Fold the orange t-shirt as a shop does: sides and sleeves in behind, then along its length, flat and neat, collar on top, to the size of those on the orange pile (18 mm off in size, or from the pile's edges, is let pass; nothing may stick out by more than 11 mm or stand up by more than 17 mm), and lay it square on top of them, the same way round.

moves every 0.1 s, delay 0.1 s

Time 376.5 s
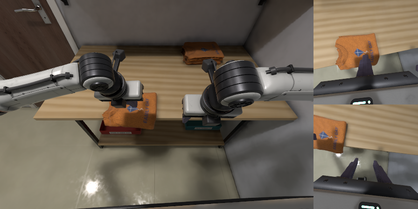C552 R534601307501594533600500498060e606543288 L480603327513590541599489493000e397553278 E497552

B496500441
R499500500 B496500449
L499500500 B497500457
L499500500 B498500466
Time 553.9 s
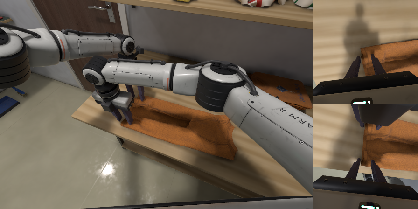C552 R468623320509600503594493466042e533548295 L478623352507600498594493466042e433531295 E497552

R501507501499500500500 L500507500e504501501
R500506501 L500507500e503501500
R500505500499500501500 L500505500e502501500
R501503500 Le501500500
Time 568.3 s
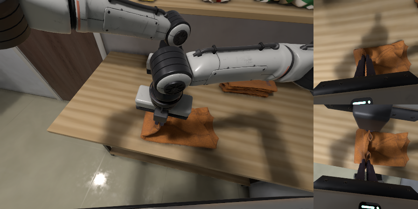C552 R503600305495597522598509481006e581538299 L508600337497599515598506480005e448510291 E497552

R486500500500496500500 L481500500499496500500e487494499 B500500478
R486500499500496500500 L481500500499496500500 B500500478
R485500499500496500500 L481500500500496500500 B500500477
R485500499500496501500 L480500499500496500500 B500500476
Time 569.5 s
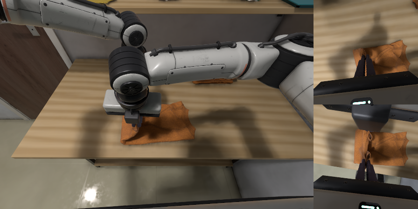C552 R483600303491598520600509501006e563538301 L482600336495599514600505500005e428504288 E497552

R484500496500495501500 L478500496500495500500 B500500476
R484500496500495500500 L478500495500495500500 B500500476
R484500496500495500500 L479500494500495500500 B500500476
R484500495500495500500 L479500495499496501500e487495493 B500500476
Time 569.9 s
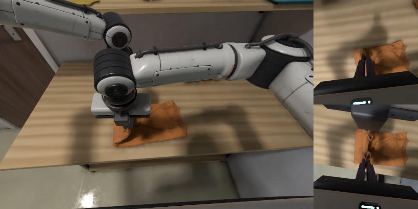C552 R476600301490597520599509508006e557538301 L472600334494599514600505508005e420503286 E497552

R485500495500496500500 L479500495499496501500 B500500476
R485500495500496500500 L480500494500495500500 B500500477
R485500495500495501500 L480500493500495500500 B500500478
R486500494500495501500 L480500493500495500500 B500500478
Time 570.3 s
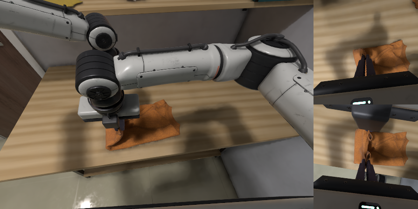C552 R469600299488598519598509515006e551538301 L463600331493599513599505515005e413501282 E497552

R486500494500496500500 L481500493500496500500 B500500478
R486500494500496500500 L482500493500496500500e489496492 B500500479
R487500494501495500500 L482500493500496501500 B500500480
R488500494501495500500 L483500493499496501500 B500500481
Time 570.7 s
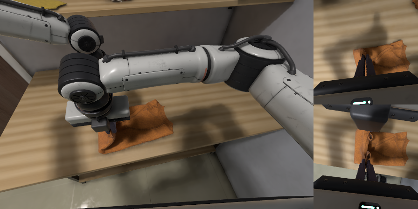C552 R463600297487598518597509522006e546538300 L455600328492599513598505522005e407500278 E497552

R488500495500496500500 L483500493499496500500 B500500482
R488500494500497501500 L484500493500496500500 B500500482
R489500494500497501500 L485500493500496500500 B500500483
R490499495500496500500 L486500493500496500500 B500500484
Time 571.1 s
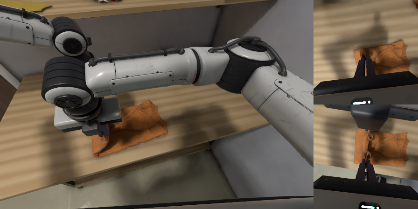C552 R458600294486597518596509528006e541538299 L447600325491599512596505528005e402499275 E497552

R490500495500496500500 L486500493500496500500e492497492 B500500485
R490500494500497500500 L487500493500497500500 B500500486
R491500494500497500500 L489500493500497500500 B500500487
R492500495500497500500 L489500494500497501500 B500500488
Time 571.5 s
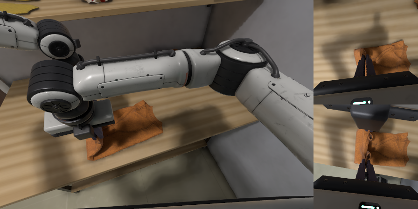C552 R453600292485597517594509533006e537538297 L441600322491599512594505533005e397499271 E497552

R493500496500498500500e494496498 L490500495500498501500 B500500489
R494500496500498500500 L491500494499498500500 B500500490
R494500496500498500500 L491500495499498500500 B500500491
R494500496500498500500 L492500496500498500500 B500500493
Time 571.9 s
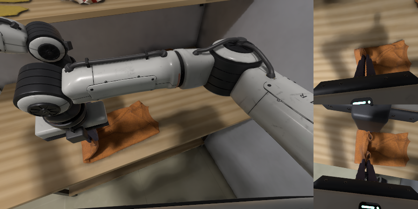C552 R450600290484597516593509537006e534537296 L437600320490599511593505536005e393499268 E497552

R495500497500498500500 L493500496500498500500 B500500494
R495500497500498500500 L494500496500498500500 B500500495
R496500497 L495500497 B500500496
R497500498500499500500 L496500498500499500500 B500500497
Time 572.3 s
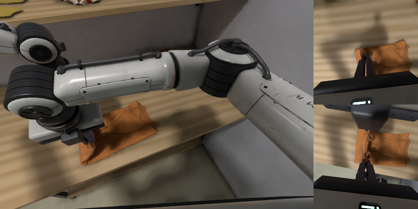C552 R448600288484597516591509540006e532537295 L434600318490599511592505539005e391499266 E497552

R498500499 L497500498
R498500499 L498500498500499500500
R499500499500499500500 L498500498
hold
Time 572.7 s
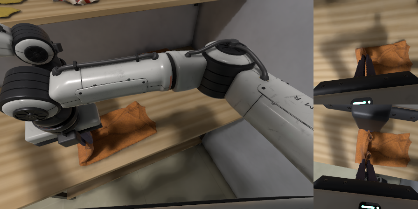C552 R446600287484597516591509541006e530537295 L432600317490599511591505540005e390499265 E497552

R500500499 L499500500
hold
hold
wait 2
R505500502 L505500502
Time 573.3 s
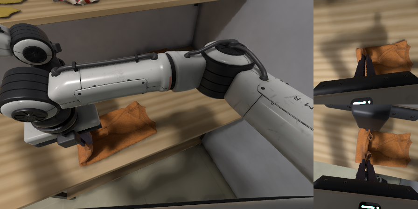C552 R446600287484597515591509541006e530537295 L432600317490599511591505541005e389500264 E497552

R510500505499500500500 L510500504499500501500e506504509
R513501506 L513501506e507509513
R514501507499500501500 L514501507499500501500e507511514
R515502507499500501500 L516502507499500502500e509511516
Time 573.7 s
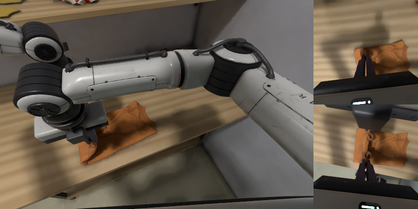C552 R451600289483598515591509541006e534538296 L436600319489599509591507541005e391501267 E497552

R517502508498500500500 L517502508499500502500e511512517
R519503509498500500500 L518503509499499502500e513512517
R519503509 L519504509
R520504510499500501500 L521504509499500502500
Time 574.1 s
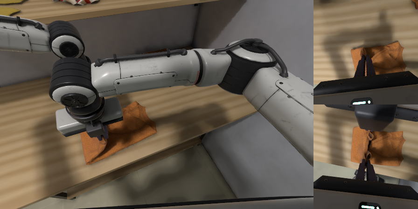C552 R459602293482598512591511541006e543539299 L444602322486599507591510541005e396507275 E497552

R521504510498500501500 L521504510498500502500
R522506510497500501500 L521506510498500502500
R521508510497499501500 L521507511498500501500
R521509510497499501500 L521509510497500501500
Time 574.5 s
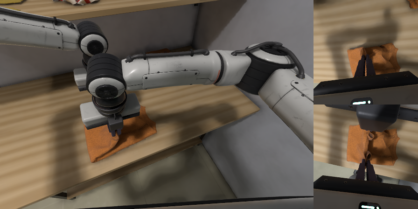C552 R468604297481598509590514541006e554542301 L453604327483598504590514541005e407509282 E497552

R521510509497500501500 L520511510497500502500
R520511509497500501500 L520511510497499502500
R519512509497500501500 L520511509498499501500e526509511
R517512508497500502500 L517512508498500501500e526509510
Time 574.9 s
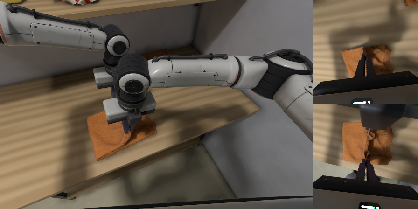C552 R477608301479598505590518541006e565545301 L462608331480598499589518541005e418514289 E497552

R517512508497499502500 L516512508498500502500
R515512508497499502500 L515512508498500502500
R513512507497500501500 L514512507498500502500
R512511506497500501500 L512511506498500502500
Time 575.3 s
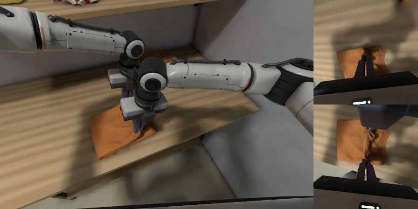C552 R484614305476597500589522540006e574549299 L469614334477597495589522540005e429519293 E497552

R511511505497500501500 L511511505
R510510504498500501500 L509510504499500501500
R508508503499500501500 L507508504499500501500
R504505502 L504505502
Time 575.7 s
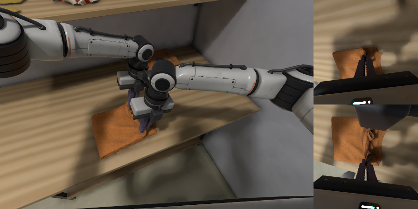C552 R488618307474596496588525540006e579552297 L473618336475597493588526540005e437525295 E497552

hold
hold
hold
R501501501500500499500 L501501501
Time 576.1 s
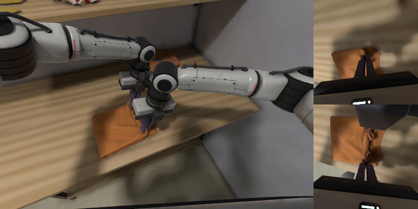C552 R489619307474596496588526540006e581553297 L474619337475597493588526540005e439526295 E497552

R502502501500499498500 L502502501500499499500
R502502501500499498500 L503502501500499497500
R502502501500500498516e497495502 L503502501500500497516
R503503500500500497500 L502503501500500498500
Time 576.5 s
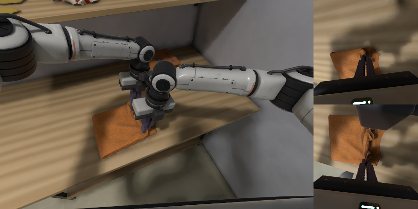C552 R489620308476597496588523540006e580553297 L475620337478597493589523540005e439527295 E497552

R502503500 L502502501501499498500
L501501501
R501500501500500499500 L501500501500500499500
R503500501 L502500501500500499500
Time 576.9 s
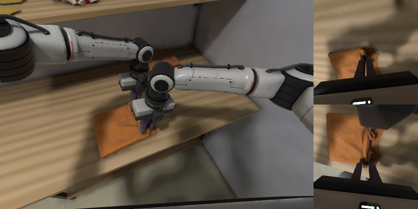C552 R490621308479598496589521540022e579552298 L476621338480598493589521541005e437527295 E497552

R505501502501500498500 L504500502501500498500
R506501503501500497500 L506500503501500498500
R506501503501500497500 L506501503501500497500
R507501503501500497500 L507501503501500497500
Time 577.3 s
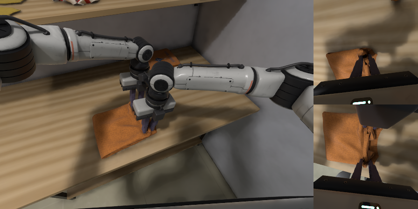C552 R492621309482598497590518541022e579551298 L478621339483598494589518541021e437528295 E497552

R507501503501500497500 L507501503501500497500
R507501503501500497500 L508501503502500497500
R508501504502500497500 L507501503502500497500
R508501504 L508501504501500497500e503499500
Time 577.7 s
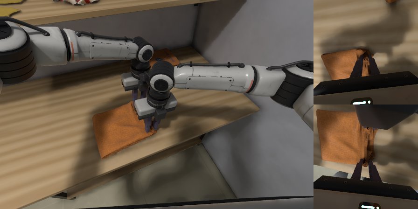C552 R495622310486599499590513541022e579550298 L481621340487599496590513542021e437528295 E497552

R509502503501500498500 L509502504501500498500
R509502504 L509502504501500499500
R509501504501500498500 L509502504501500499500
R509501504 L509502504501500498500
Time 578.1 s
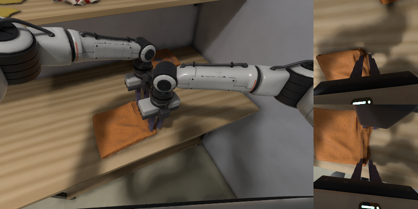C552 R499622312489599500591510541022e580550298 L485622342490599498590510542021e439529295 E497552

R509502504500500499500 L509502504
R509502505500500499500 L509501504500501499500
R509501504501501498500 L510500505500501499500
R509499504501503498500 L509499505501501499500
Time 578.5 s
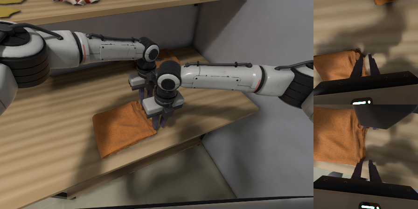C552 R503623314491600501591508541022e583549297 L489622343492600498591508541021e442531295 E497552

R509497504500505499500 L508498504501502499500
R509495503500506500500 L508496504501502499500
R508493502500507500500 L508495504500502499500
R507492501500507499500 L506493504500503499500
